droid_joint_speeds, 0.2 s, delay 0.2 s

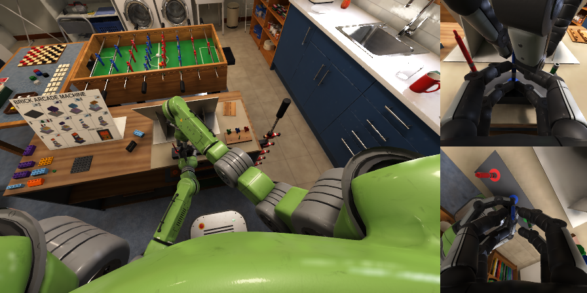R joints -34 14 56 31 136 126 -156, 513 89 887, 0 0 -100, 82 -57 0, 14, tips 19 -15 147, 18 15 147, -18 15 147, -18 -15 147. L joints -28 -30 20 94 108 36 -30, 511 103 830, 94 2 -34, 2 -100 0, 4, tips 19 10 146, 18 -10 146, -18 -5 146, -18 8 146. Torso joints 718. Base. Camera 98 -10 1548, 49 -8 -87, -16 -99 0

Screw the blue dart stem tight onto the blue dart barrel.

[0.00, 0.00, 0.00, 0.00, 0.00, 0.00, 0.00, 0.98, 0.000, 0.014, 0.000, 0.000, -0.010, 0.000, 0.000, -0.011, 0.000, 0.000, 0.011, 0.000, 0.00, 0.00, 0.00, 0.00, 0.00, 0.00, 0.00, 1.00, 0.000, 0.000, 0.000, 0.000, 0.000, 0.000, 0.000, 0.000, 0.000, 0.000, 0.000, 0.000, 0.000, 0.000, 0.000, 0.00]
